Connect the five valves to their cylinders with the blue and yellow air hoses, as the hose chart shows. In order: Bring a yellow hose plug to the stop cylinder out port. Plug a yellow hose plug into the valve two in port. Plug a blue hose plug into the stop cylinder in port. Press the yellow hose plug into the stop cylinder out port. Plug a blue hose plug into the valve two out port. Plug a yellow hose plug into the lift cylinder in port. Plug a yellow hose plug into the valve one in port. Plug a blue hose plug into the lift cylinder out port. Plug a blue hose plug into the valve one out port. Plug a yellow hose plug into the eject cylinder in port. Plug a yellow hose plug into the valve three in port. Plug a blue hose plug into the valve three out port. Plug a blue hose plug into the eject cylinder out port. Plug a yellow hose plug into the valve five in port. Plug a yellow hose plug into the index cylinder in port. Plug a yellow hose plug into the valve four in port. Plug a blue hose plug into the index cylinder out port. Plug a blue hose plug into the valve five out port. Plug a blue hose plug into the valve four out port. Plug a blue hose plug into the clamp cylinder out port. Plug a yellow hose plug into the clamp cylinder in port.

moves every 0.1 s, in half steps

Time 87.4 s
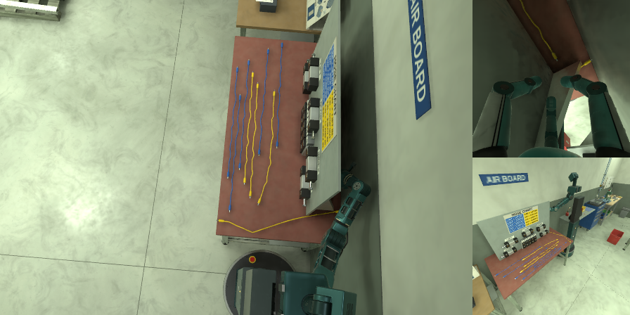C572 R639968363487599507539512409038t500472653i523513652m476514652e621921286

R478554506503502514500
R488534504503502510500
R496516500
hold
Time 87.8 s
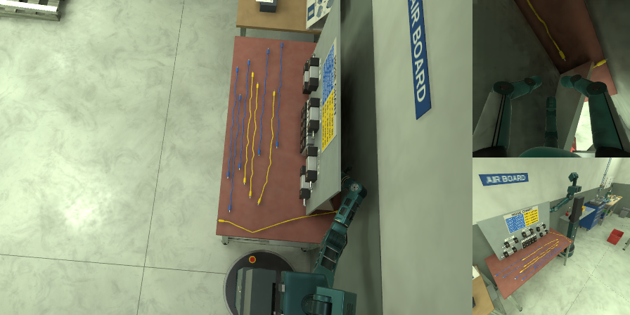C572 R635976364479597509537516409038t500472653i523513652m476514652e621922286

R500500500500500500500
hold
hold
hold
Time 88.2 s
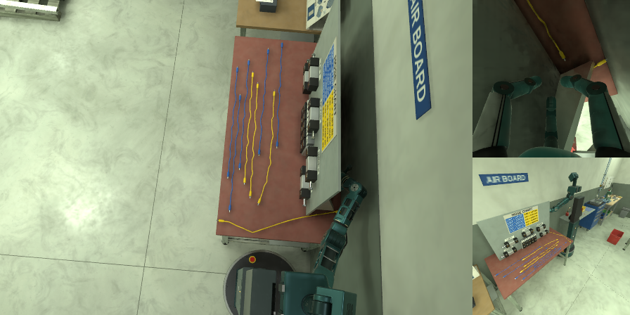C572 R635976364479597509537516409038t500472653i523513652m476514652e621921286

R501506498
R499516497e500516500
R499528497e500532500
R500538500e500540500
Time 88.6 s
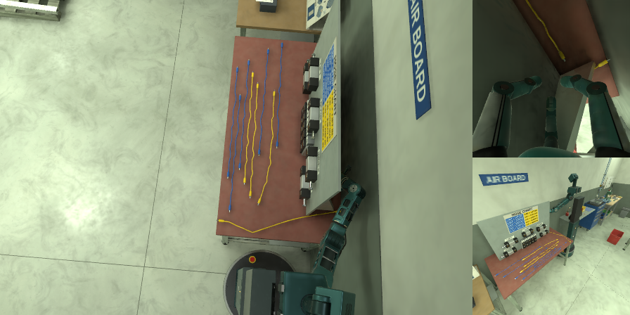C572 R635981364479597509537516408038t500472653i523513652m476514652e621925286

R502546501e501540503
R502550501e502540501
R500546500e500540500
R500540500e500540500
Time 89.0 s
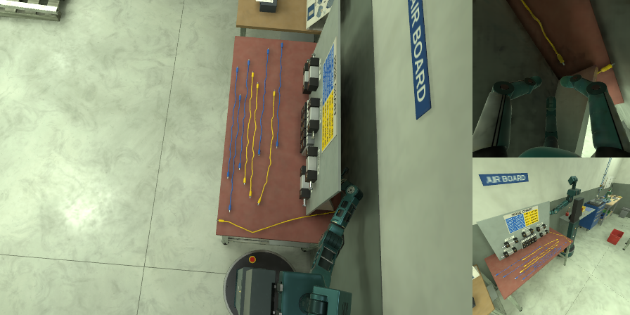C572 R636991364479597509537516409038t500472653i523513652m476514652e621933286

R498538499e500540500
R498536499e500540500
R500538500e500538500
R500540500e502538501
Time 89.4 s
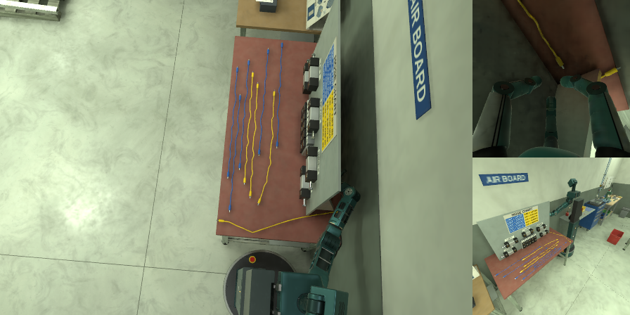C572 R635999364479597509537516409038t500472653i523513652m476514652e621941286

R500538500e502538501
R500536500e500540500
R500538500e500540500
R500538500e500540500
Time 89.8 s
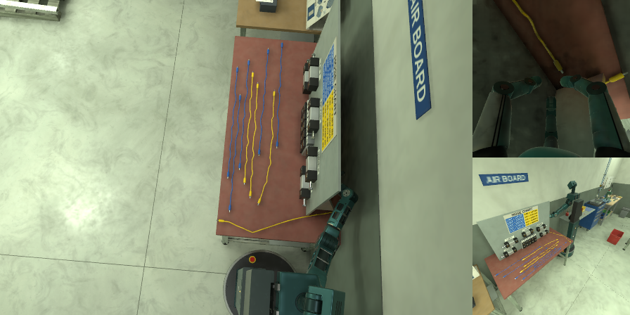C572 R635999364479597509537516409038t500472653i523513652m476514652e621950286

R500540500e500540500
R500538500e500540500
R500540500e500540500
R500538500e500540500
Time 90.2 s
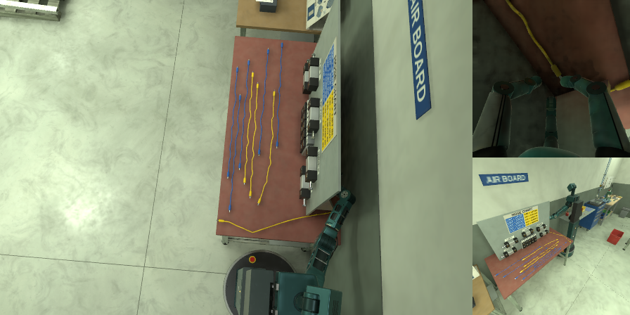C572 R635999364479597509537516409038t500472653i523513652m476514652e621958286

R500540500e500540500
R500538500e500540500
R501534498e500542500
R501522498e500536500
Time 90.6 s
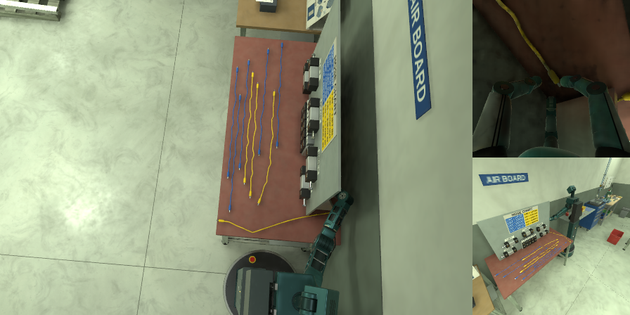C572 R635999364479597509537516408038t500472653i523513652m476514652e621967286

hold
R500502500
hold
hold
hold
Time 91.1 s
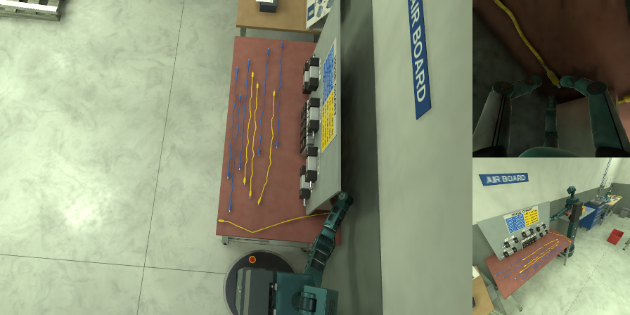C572 R635999364479597509537516408038t500472653i523513652m476514652e621969286

R500502500
R498504499
R497508501500498500500
R496514500498496499500
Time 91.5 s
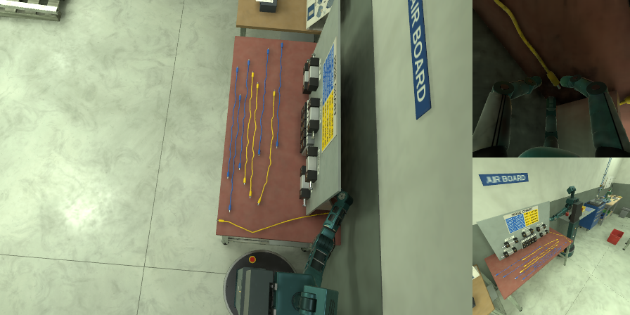C572 R635999364479598508538516409038t500472653i523513652m476514652e621969286

R496516500
R496518500498498499500
R496518500500496500500
R496516500
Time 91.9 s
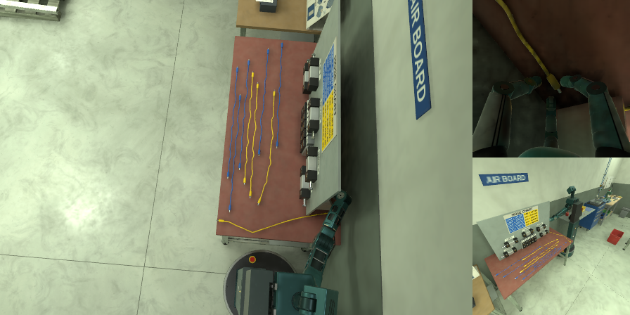C572 R634999364479598507540515410038t500472653i523513652m476514652e621967287

R498510499501498498500
R500504500
R500502500
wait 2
R502500501t500502500i499499500m501499500
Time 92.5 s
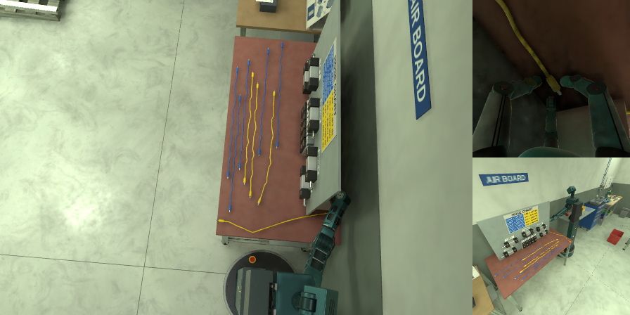C572 R634999364480598507541515410038t500472653i523513652m476514652e620967287

R506502500499500497500t500504498i495497498m505497498
R511502500498498495500t500507498i491495497m509495497
R513502499499498491500t500507498i492495497m508495497
R518502498500498489500t500499501i501501501m499501501
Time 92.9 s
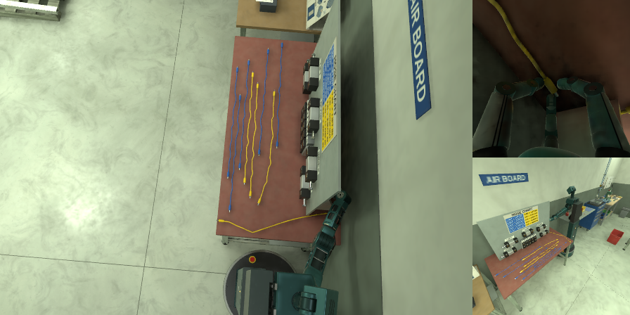C572 R636999364484598506542513410023t500479651i516509650m483510650e621966288

R519504497498500488500t500498501i502501501m498501501
R522502498498500488500t500502500i498499500m502499500
R522502498498500488500t500504499i495497499m505497499
R522502498498500488500
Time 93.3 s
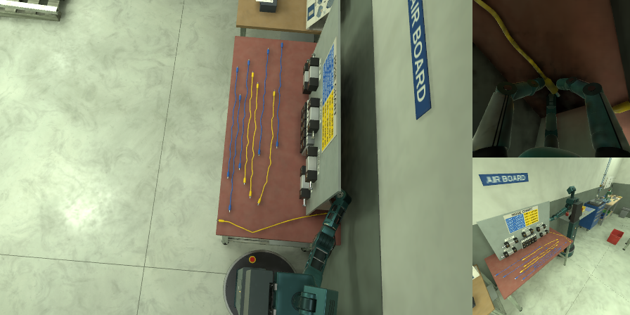C572 R641999364492600505543508410021t500480651i515509650m484509651e621966288

R520502499497500490500t500503499i497498499m504498499
R518502498499500491500t500501500i500500501m500500501
R515502500498500493500
R512502498498500495500t500500501m499501501
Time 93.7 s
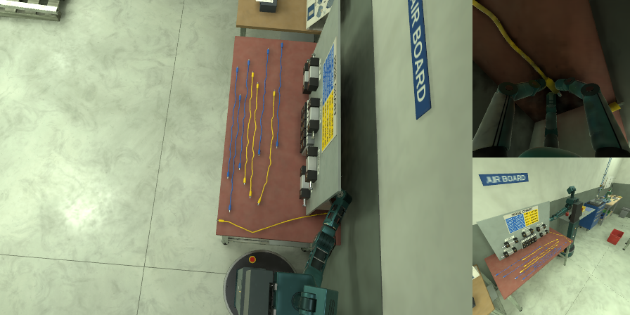C572 R645999364498600504544505410018t500481651i515508651m486508651e621965288

R509502499t500499501i501500500
R504502500501500498500
Rm499501500
hold
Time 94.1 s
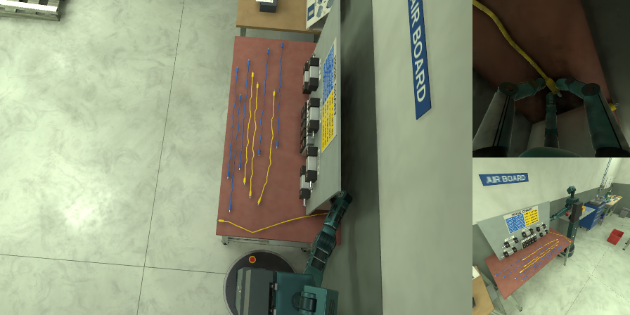C572 R646999364500600504544504410020t500480652i515509651m485509651e621965288

Ri500500501m499501501
Rt500501500i499500500m501500500
Rt500502499i497499499m503499499
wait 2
R500498500
R500490500t500502500i497498499e500490500
R500478500e500478500
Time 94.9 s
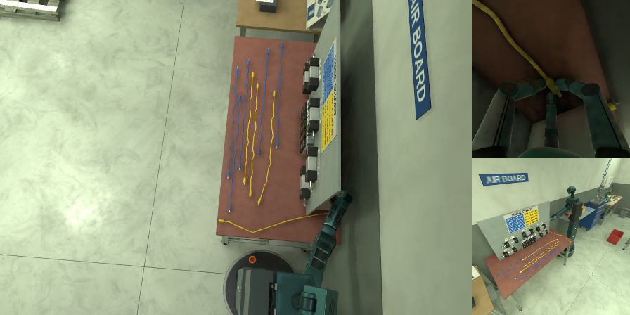C572 R646999364500600504544504410019t500481651i515509651m486508651e621964288

R500466500e500464500
R500456500m502499499e500458500
R500446500t500502499e500458500
R501444498e498460499
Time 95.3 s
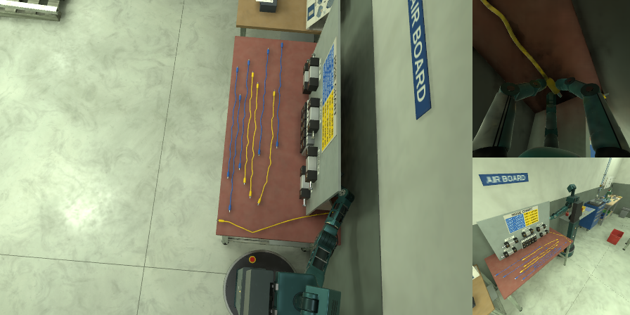C572 R646999364500600504544504410017t500482652i514508651m486508651e621956288

R499452497i497498499m502499500e498458499
R499456497t500501500i498499499m502499500e500454500
R500500500i498499499e500488500
Rt500502499m502499499e500520500
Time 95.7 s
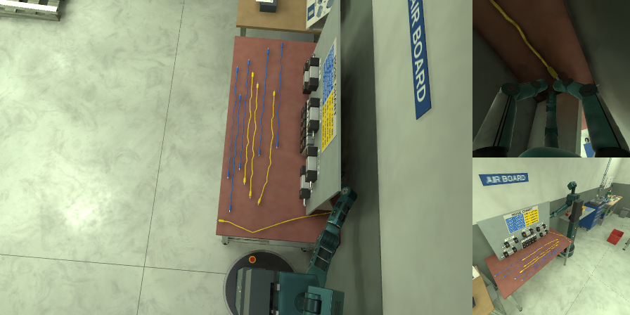C572 R646999364500600504544504410012t500484651i511507650m488507650e621949288

Rt500502500i498499500
hold
Rm501499500
Rt500501500i499499500m502499500
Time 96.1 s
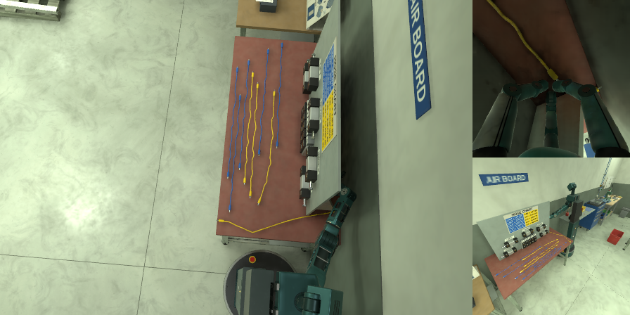C572 R646999364500600504544504410009t500486651i510506650m489506650e621952288

Rt500500502i502501503m498501503
Rt500502502i500500503m500500503
Rt500502501i499499502
Rt500505500i496498500m503498500
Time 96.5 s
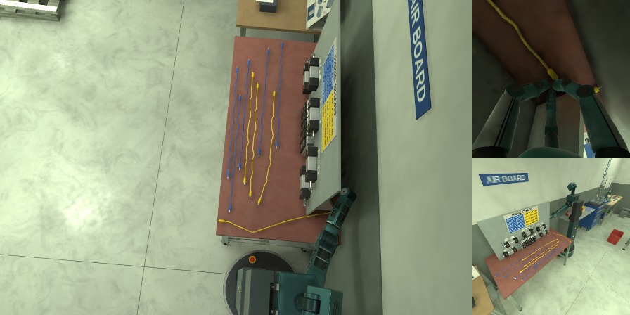C572 R646999364500600504544504410008t500487653i510506653m489506653e621952288

Rt500506500i495497500m505497500
Ri495497500m505497500
R500496500t500494500i506503500m495503500
R499490504t500487499i511507499m489506499
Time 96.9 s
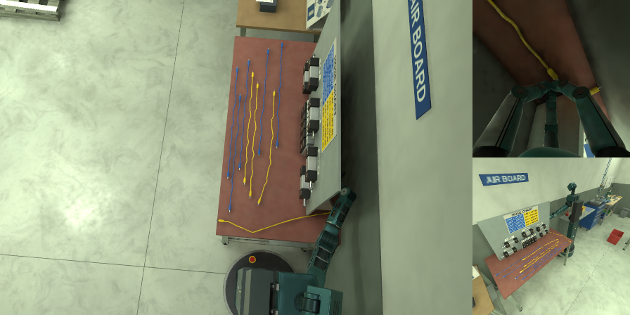C572 R646999364500600504544504410002t500491653i508504653m492505653e621952288

R497482507t500483499i516509499m485509499
R493474512t500487500
R492470514
R495470513
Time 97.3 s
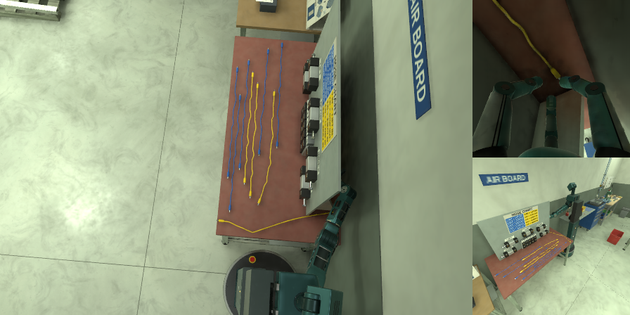C572 R645999366500600504544504410034t500474652i521512652m479512652e621950290

R496474511
R496478509
R496484505
hold
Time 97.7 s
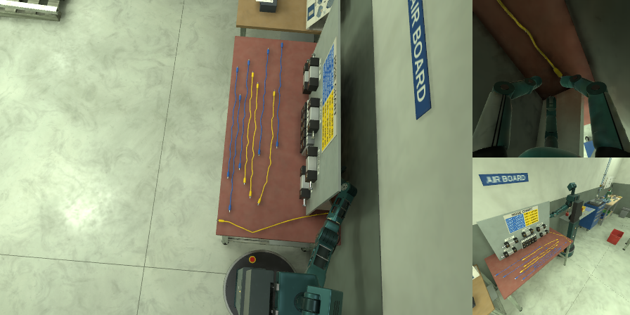C572 R644999368500600504544504410037t500473653i523513653m477513652e621948291

hold
hold
Rt500498501i502501501m498501501
Rt500485504i513507504m487508504
Rt500466505i530518505m469518505
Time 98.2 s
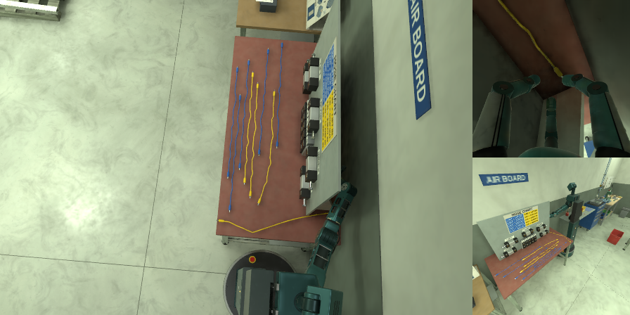C572 R644999368500600504544504410053t500465655i530517655m470517655e621948291

Rt500456501i541524501m460523501
Rt500459496i538522496m462522496
Rt500474495
Rt500486496
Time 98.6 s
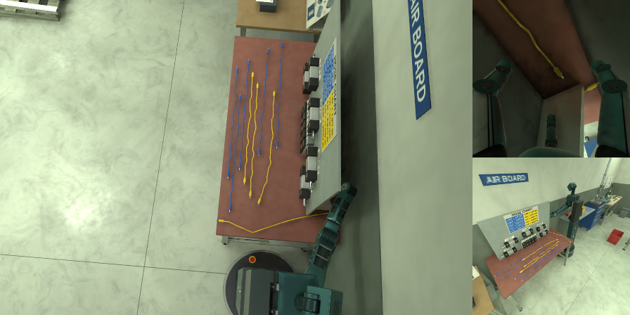C572 R644999368500600504544504410147t500418653i571541654m429541653e621948291

hold
hold
Rt500501500
Rt500508501i498499500m503498500
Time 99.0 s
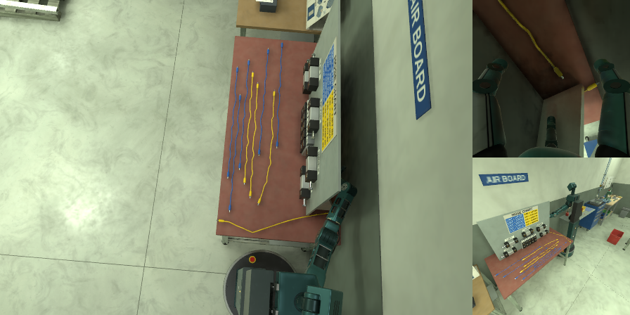C572 R644999368500600504544504410148t500416652i573542653m427542653e621948291

Rt500514501i493496500m508496500
Rt500512500i490494500m510494500
Rt500508499i491495499m509495499
Rt500505499i491495499m509495499
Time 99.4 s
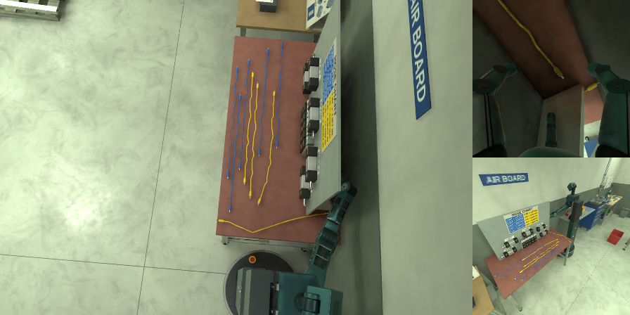C572 R644999368500600504544504410127t500429653i563536653m437536653e621948291

Rt500504500i491495500m510494500
Rt500505500i490494500m511494500
Rt500506500i489494500m511494500
Rt500507500i490494500m511494500
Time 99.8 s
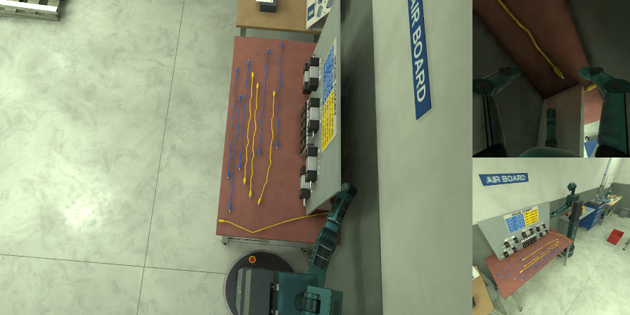C572 R644999368500600504544504410105t500435652i552530653m449529652e621948291

Rt500508500i490494500m511494500
Rt500508500i490494500m511494498
Rt500508500i490494496m510494494
Rt500508500i490494491m510494489
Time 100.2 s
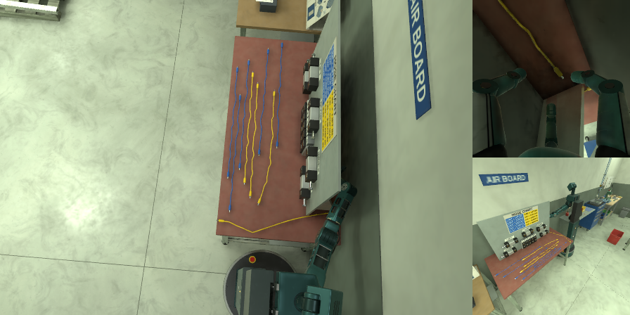C572 R644999368500600504544504410076t500446652i538522651m464521649e621948291

Rt500509500i490494487m511494486
Rt500512496i490494488m510494490
Rt500512491i491495492m503498494
Rt500511488i497498496m503499498
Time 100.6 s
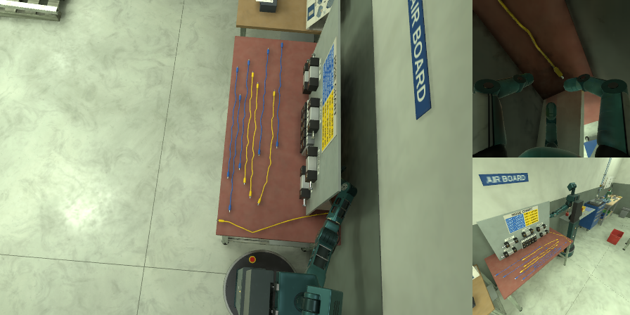C572 R644999368500600504544504410050t500461647i526515637m474515637e621948291

Rt500511488i498499499m502499500
Rt500510493m501500500
Rt500503502i496498499m503498499
Rt500495504i498499500m501499500
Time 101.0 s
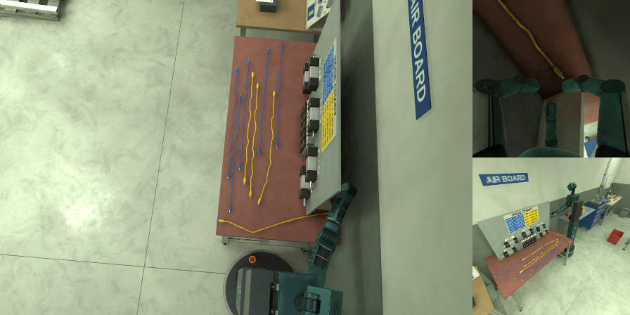C572 R644999368500600504544504410041t500469640i524514636m476514636e621948291

Rt500499498
Rt500503495
Rt500505496
hold
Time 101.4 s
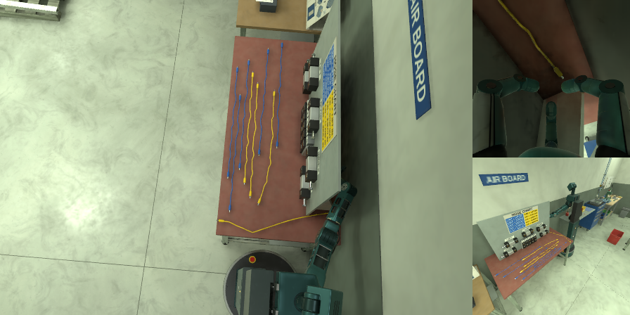C572 R644999368500600504544504410039t500470637i523513637m476514636e621948291

Rt500502500
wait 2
R501504498
R501510496500498500500
R503522493500496500500
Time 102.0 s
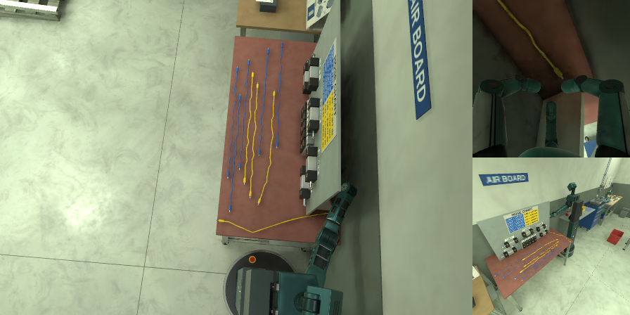C572 R644999368500600504544504410038t500472637i523513637m476514636e621948291

R506530490502494501500
R507538488501492503500
R507540488502490501500
R504536489502490501500
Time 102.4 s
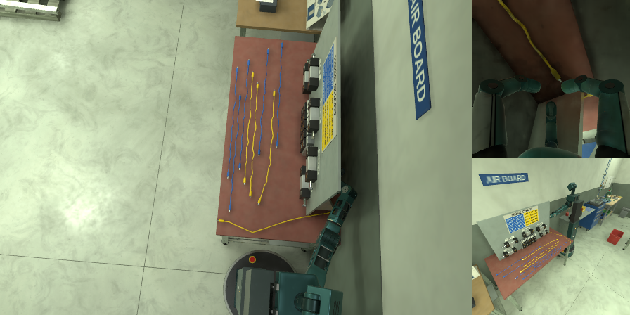C572 R645999365499600505549505413038t500472637i523513637m476514636e622948290

R503534488
R503522493500496500500
R502514494500496500500
R501504498
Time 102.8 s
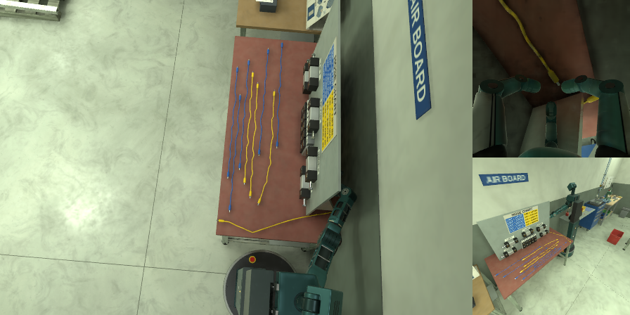C572 R646999364498600505553505415038t500472637i523513637m476514636e623948290

hold
hold
R500502500
R500510500e502508501
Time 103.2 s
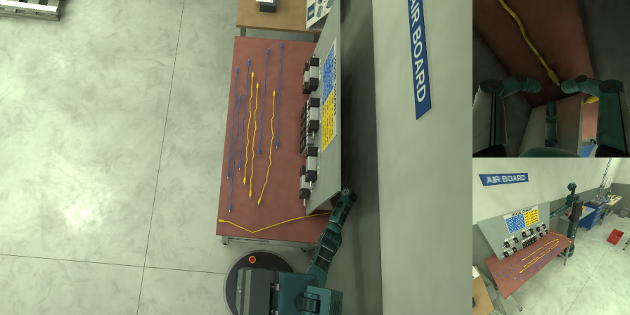C572 R646999363498600505553505415038t500472637i523513637m476514636e623948290

R500526500e500526500
R500542500e502538501
R500550500e503538503
R502550501e503534503
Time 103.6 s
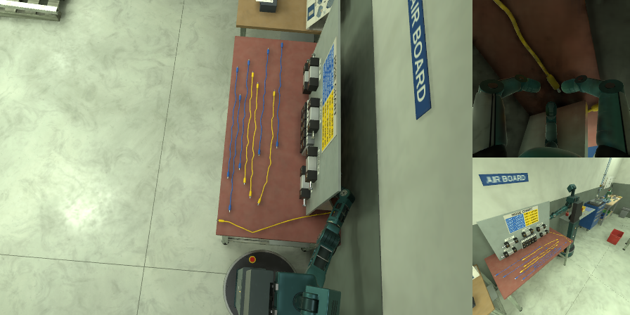C572 R646999363498600505553505415038t500472637i523513637m476514636e624954290

R500544500e502538501
R500532500e499548497
hold
hold
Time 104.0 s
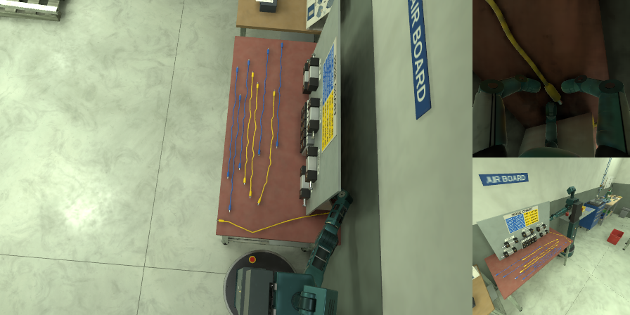C572 R646999363498600505553505415038t500472637i523513637m476514636e623962290

hold
hold
hold
hold
R500502500
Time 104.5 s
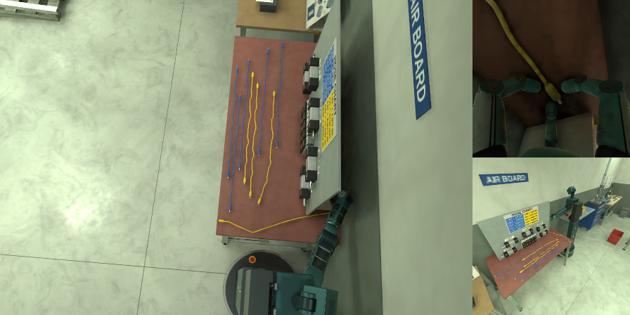C572 R646999364498600505553505415038t500472637i523513637m476514636e624962290

R500504500
hold
R500502500
R500502500
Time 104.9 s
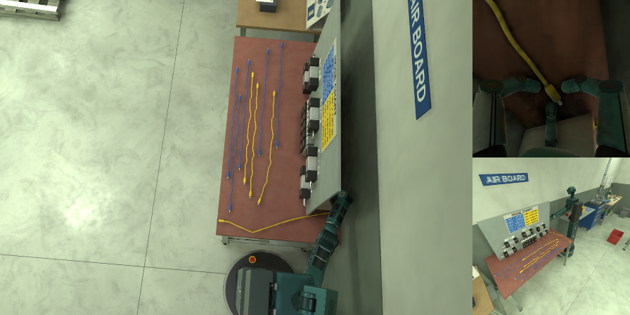C572 R646999364498600505553505415038t500472637i523513637m476514636e624961291

R500504500
hold
hold
hold
Rt500505500i496497500m504498501
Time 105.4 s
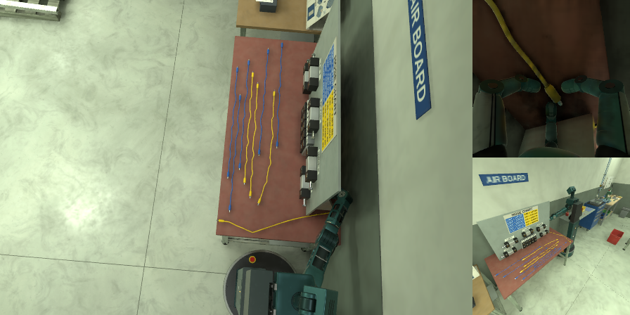C572 R646999364498600505553505415038t500472637i523513636m477514636e624960291

Rm504498500
Rm504498500
Rt500504499i496497500m504498500
Ri496498500m504498500
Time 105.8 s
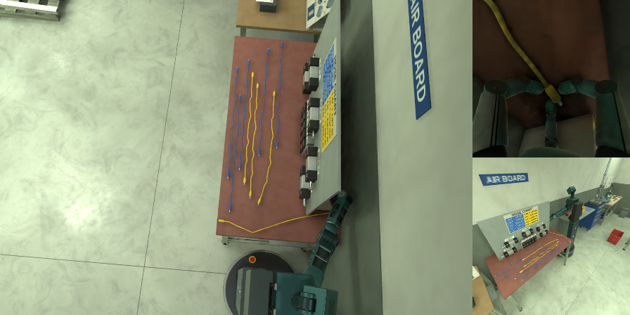C572 R646999364498600505553505415026t500478636i518510636m481511636e624960291

Rt500503500i496498500m504498501
Rt500503500i496498500m504498501
Rt500504500i496498500m504498500
Rt500504500i501500500m499500500
R500504500t500500499i498499499m501499499
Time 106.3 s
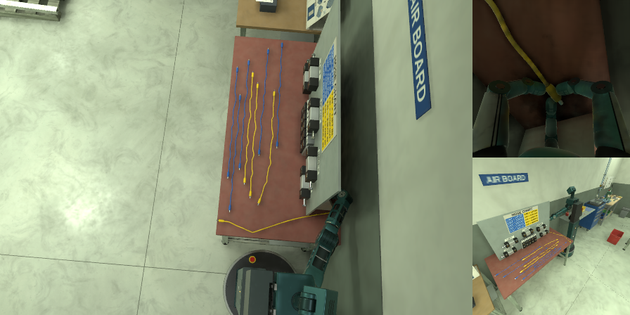C572 R646999364498600505553505415019t500482637i516509637m484509636e624960291

Rt500501498i495497497m504498498
Rm505497498
hold
Rt500502499
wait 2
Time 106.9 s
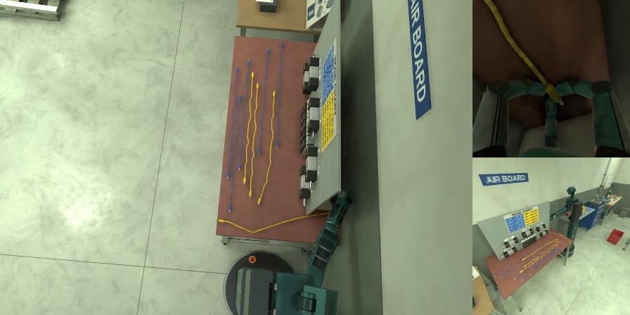C572 R646999364498600505553505415018t500482636i515509636m486508635e624960291

R500498500
R501494498
R500490500i495497497
R498486499
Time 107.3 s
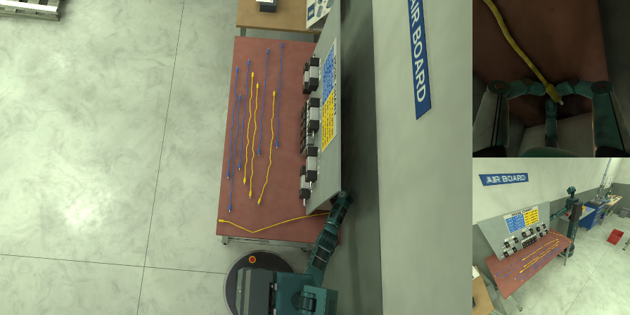C572 R646999364498600505553505415018t500482636i515509636m486508636e624962290

R498484499m503499499
R498486499
R500486500
R500486500m503499498
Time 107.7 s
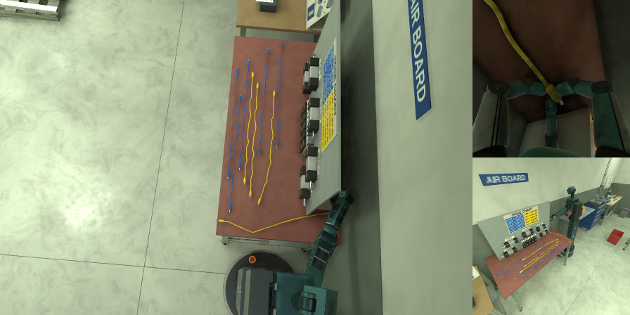C572 R646999363498600505553505415018t500482636i515509636m486508636e623964289

R500486500m503499498
R502490501m503499498
R500494500
hold
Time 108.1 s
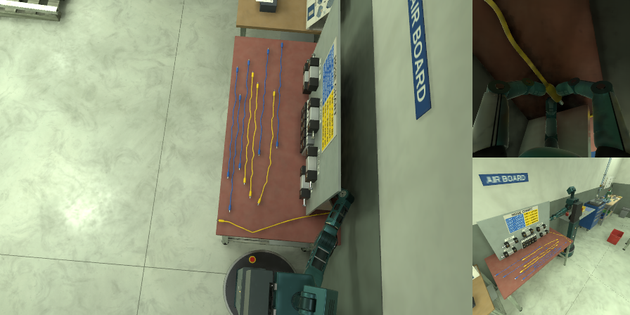C572 R646999364498600505553505415018t500482636i515509636m486508636e623964289

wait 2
R500498500m503499498
R500490500m503499498e502488501
R500478500m503499498e502476501
R500466500m503499499e502464501
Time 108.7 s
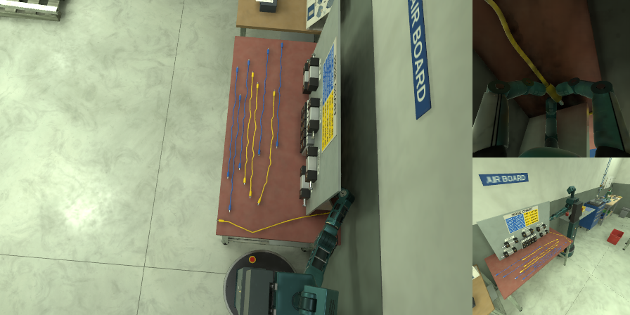C572 R646999364498600505553505415018t500482636i515509636m486508635e623962289

R501458498m503499499e500460500
R501448498m503499499e501458498
R501446498i495496496m503499498e501458498
R500448500i495496496m503499498e500456500
